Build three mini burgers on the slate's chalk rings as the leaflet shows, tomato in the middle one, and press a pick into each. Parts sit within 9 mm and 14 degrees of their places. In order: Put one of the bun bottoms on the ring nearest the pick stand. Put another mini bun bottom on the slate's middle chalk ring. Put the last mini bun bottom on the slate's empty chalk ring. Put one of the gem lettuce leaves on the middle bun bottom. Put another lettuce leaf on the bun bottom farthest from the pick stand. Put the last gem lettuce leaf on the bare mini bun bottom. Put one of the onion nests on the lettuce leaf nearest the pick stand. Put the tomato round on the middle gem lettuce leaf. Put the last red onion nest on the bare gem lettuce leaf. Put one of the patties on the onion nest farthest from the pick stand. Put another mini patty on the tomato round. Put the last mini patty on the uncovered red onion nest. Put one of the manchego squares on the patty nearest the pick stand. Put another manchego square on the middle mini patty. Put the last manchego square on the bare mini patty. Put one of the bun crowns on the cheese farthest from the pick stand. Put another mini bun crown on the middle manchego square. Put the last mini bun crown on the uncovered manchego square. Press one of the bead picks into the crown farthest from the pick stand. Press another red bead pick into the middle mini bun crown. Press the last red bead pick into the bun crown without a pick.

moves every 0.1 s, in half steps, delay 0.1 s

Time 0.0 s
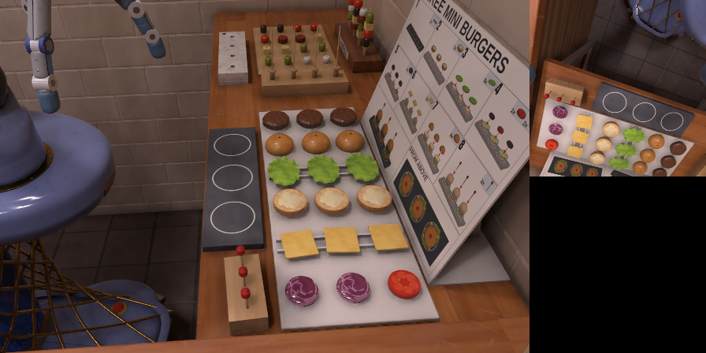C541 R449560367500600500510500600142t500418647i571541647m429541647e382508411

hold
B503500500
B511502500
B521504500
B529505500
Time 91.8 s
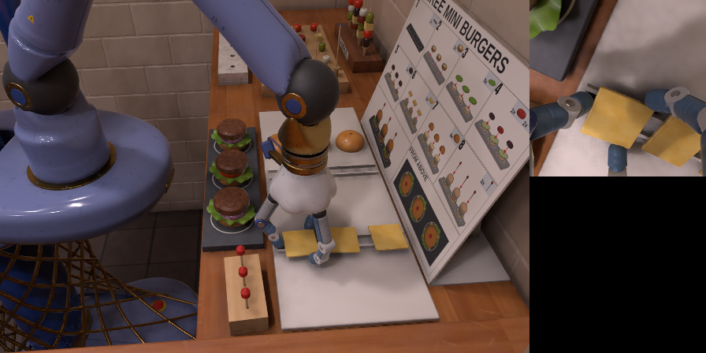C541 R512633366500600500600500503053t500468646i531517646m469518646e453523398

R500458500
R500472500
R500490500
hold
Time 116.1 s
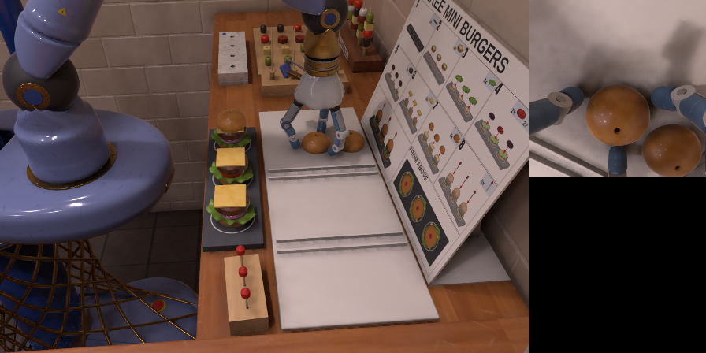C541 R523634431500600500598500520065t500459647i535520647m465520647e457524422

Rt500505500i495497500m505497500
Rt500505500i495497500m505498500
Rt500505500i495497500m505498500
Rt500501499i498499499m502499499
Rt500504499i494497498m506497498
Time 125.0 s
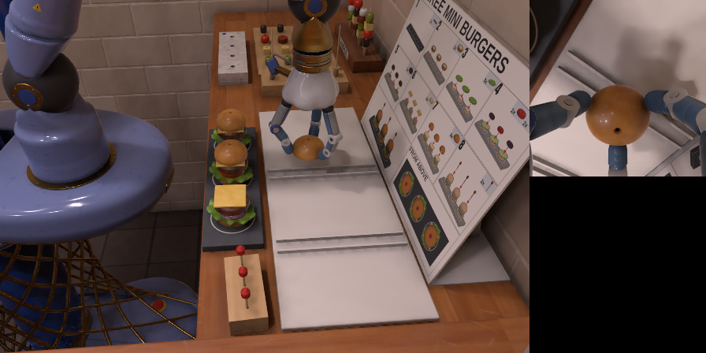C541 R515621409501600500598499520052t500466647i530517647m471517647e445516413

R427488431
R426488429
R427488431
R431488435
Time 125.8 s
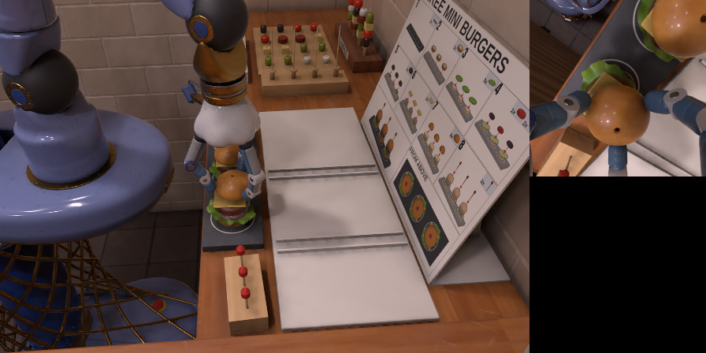C541 R485619381501600500598499520052t500466647i530517647m471517647e425509409

hold
hold
hold
R500502500t500503499i497498499m503498499
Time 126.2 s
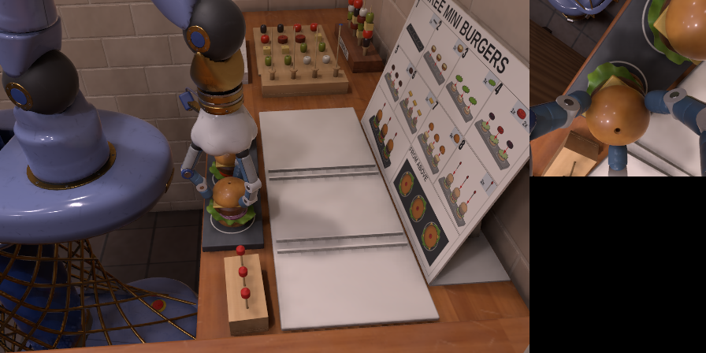C541 R485620381500600500598500520052t500466647i530517646m471517646e425509409

R500504500t500501500i499499500m501499500
Rt500499500i501500500m499500500
R500498500t500498500i501501500m499501500
R500484500t500498500i502501500m498501500
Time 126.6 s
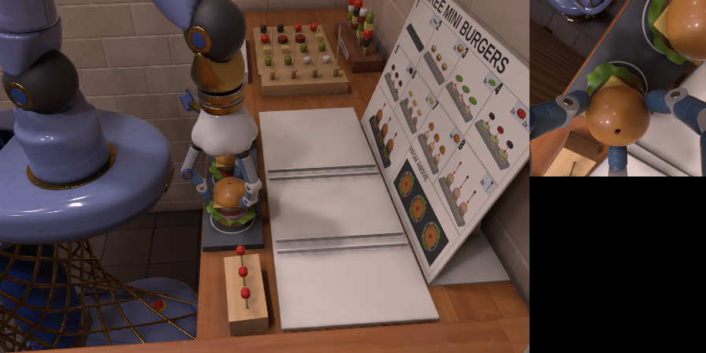C541 R485620381500600500598500520055t500465647i531518647m469518647e425509409

R500468497t500498500i502501500m498501500
R502456482t500497500i502501500m497502500
R508452461500498500500i502501500m498501500
R512472438500496500500
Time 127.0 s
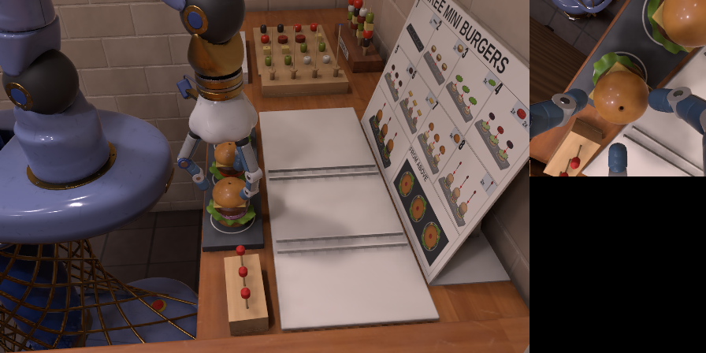C541 R485612378500600500598500520060t500462647i533519647m467519647e422509410

R516496422
R517508417499498501500
R514510420499496501500
R512516436
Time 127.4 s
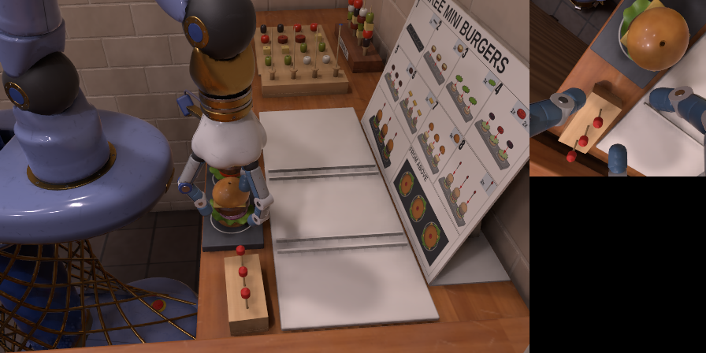C541 R489612359499600500597500523061t500461647i534519647m467519647e431512403

R508520452499498499500
R504512475
R500504492
R500500500
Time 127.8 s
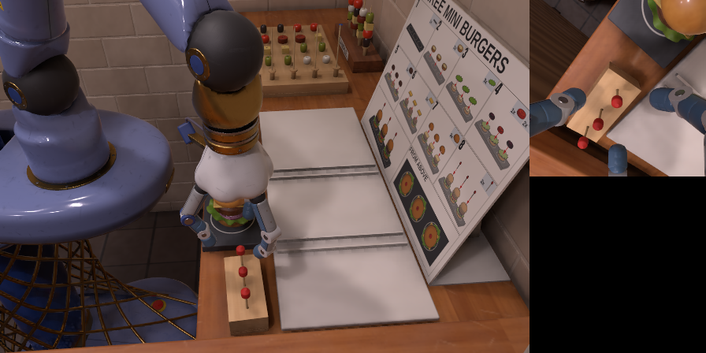C541 R490614352500600500597500524061t500461647i534519647m467519647e435514399

hold
hold
hold
R500504500t500506500i495497500m505497500
R499510499t500511500i490494500m510494500
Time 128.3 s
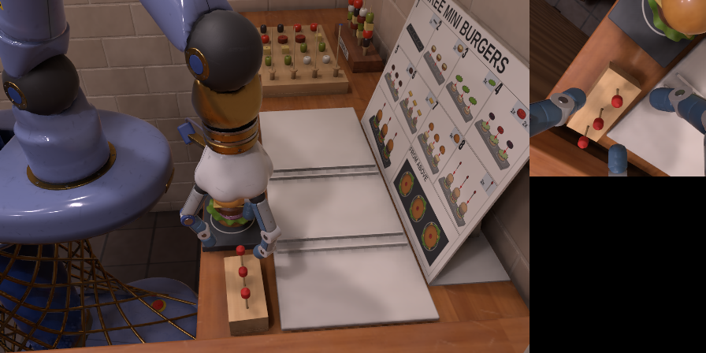C541 R490614353500600500597500524061t500461647i534519647m467519647e435514399

R499512499t500512500i490494500m510494500
R500512500t500512500i489494500m511494500
R500516500t500503500i497499500m502499500
R500520500t500508497i490495496m510495496
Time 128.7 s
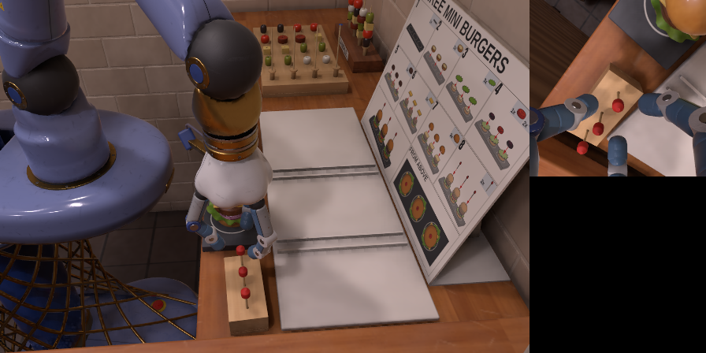C541 R490617352500600500597500524037t500474647i523513647m477513647e436514399

R500522500t500503500i498499500m502499500
R500518500t500504501i497498501m503498501
R500510500i499499502m501499502
Rt500508497i490494496m510494496
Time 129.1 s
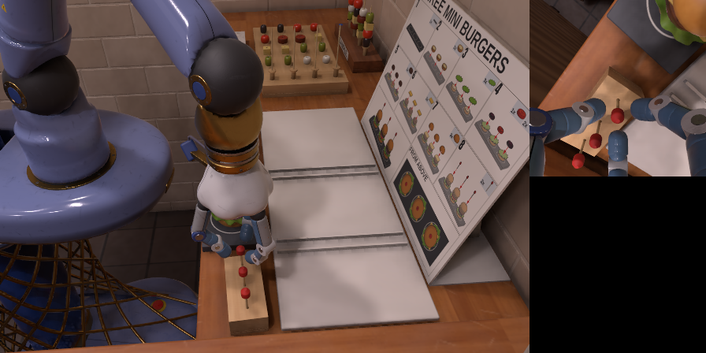C541 R490622353500600500597500524026t500480647i518511647m482511647e438515397

Rt500501500i499499500m501499500
Rt500499500
Rt500500501i501500502m499501502
Rt500504501i497498501m503498501
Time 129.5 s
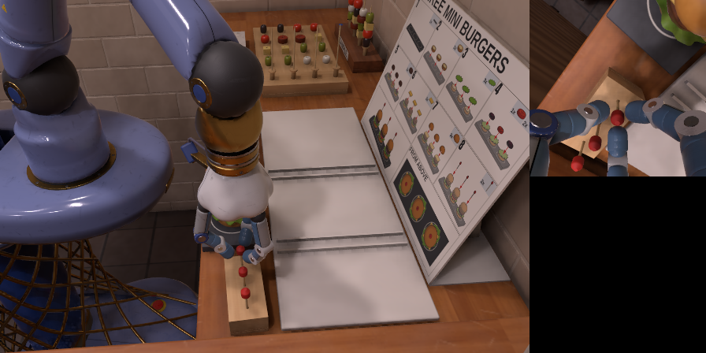C541 R490622353500600500597500524019t500483646i515509646m485509646e438515397

hold
Rt500505500i495497500m505497500
Rt500506500i495497500m505497500
Rt500506500i495497500m505497500
